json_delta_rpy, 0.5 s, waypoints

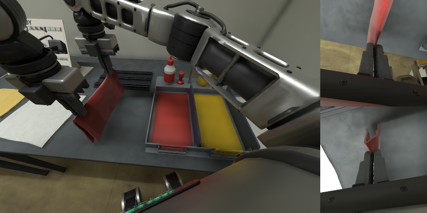R 534 32 976, 0 0 -100, -42 -91 0, 4. L 354 118 977, 0 0 -100, -42 -91 0, 4. Base. Head -20 50. Camera 112 -27 1210, 60 -22 -77, -34 -94 0

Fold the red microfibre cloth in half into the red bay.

{"right": {"position": {"x": 1.2, "y": -2.5, "z": 7.0}, "rotation": {"roll": -0.1, "pitch": 0.6, "yaw": -0.1}, "grip": 0.03}, "left": {"position": {"x": 0.3, "y": -2.2, "z": 6.0}, "rotation": {"roll": -0.3, "pitch": 0.1, "yaw": 0.1}, "grip": 0.03}}
